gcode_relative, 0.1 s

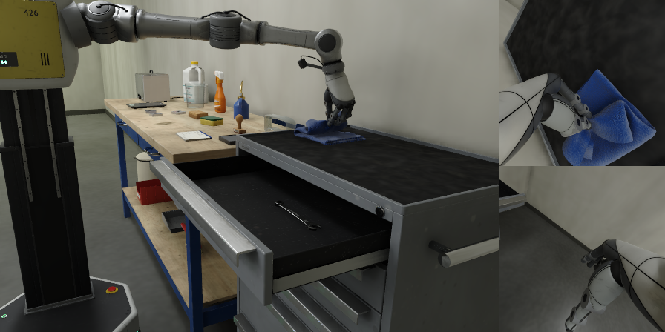R 479 -201 361, 0 0 -100, 100 0 0, 104, tips 9 -10 133, 25 112 135, 7 113 135, -11 113 131. L 505 831 165, -49 21 -85, -87 -5 49, 0, tips 16 -38 135, 26 -53 135, 8 -54 135, -11 -51 131. Camera 1473 69 361, -86 43 -27, 44 90 0

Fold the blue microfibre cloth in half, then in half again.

T2 M100 (thumb) -2.5 21.0 9.0
T2 M100 (index) 3.0 -16.2 5.6
T2 M100 (middle) 0.4 -10.7 3.0
T2 M100 (ring) 0.0 -4.7 0.0
